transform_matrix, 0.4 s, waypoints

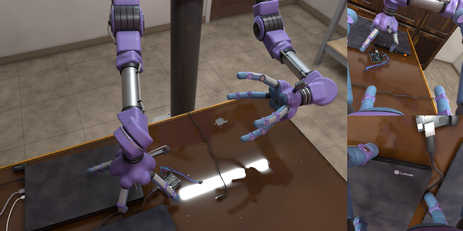R 751 -350 28, -4 -10 -99, 89 -46 0, 126, tips 0 -73 179, 146 0 158, 0 73 179, -146 0 157. L 659 30 226, 2 -100 -7, -38 -7 92, 195, tips 0 110 179, 110 0 179, 0 -109 179, -110 0 179. Camera 1271 -327 904, -67 14 -73, 20 98 1
right matrix: 0.454 0.890 -0.044 0.751 0.885 -0.456 -0.095 -0.350 -0.105 0.004 -0.994 0.028; gripper: 0.126; thumb: 0.000 -0.073 0.179; index: 0.146 0.000 0.158; middle: 0.000 0.073 0.179; ring: -0.146 0.000 0.157
left matrix: 0.926 -0.377 0.021 0.659 -0.008 -0.074 -0.997 0.030 0.377 0.923 -0.072 0.226; gripper: 0.195; thumb: 0.000 0.110 0.179; index: 0.110 0.000 0.179; middle: 0.000 -0.109 0.179; ring: -0.110 0.000 0.179

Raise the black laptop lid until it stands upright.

right matrix: 0.454 0.890 -0.041 0.751 0.885 -0.456 -0.096 -0.350 -0.104 0.007 -0.995 0.028; gripper: 0.116; thumb: 0.000 -0.068 0.179; index: 0.146 0.000 0.157; middle: 0.000 0.068 0.179; ring: -0.146 0.000 0.158
left middle: 0.000 -0.110 0.179
